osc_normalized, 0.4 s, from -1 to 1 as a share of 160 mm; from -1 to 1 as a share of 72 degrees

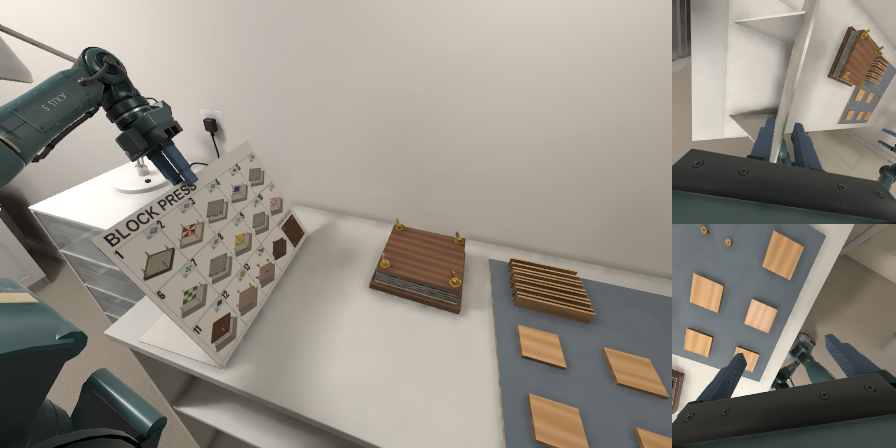R 400 -330 187, 0 -1 -100, -70 -71 0, 110. L 415 541 264, 10 -49 -87, 17 -85 50, 25. Base. Head 29 36. Camera 106 42 527, 71 39 -58, 48 -88 0

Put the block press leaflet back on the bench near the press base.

[0.000, 0.000, 0.000, 0.000, 0.000, 0.000, -0.99, 0.016, -0.062, -0.118, 0.000, 0.000, 0.003, 0.54, 0.000, 0.000, 0.000, 0.000, 0.000]
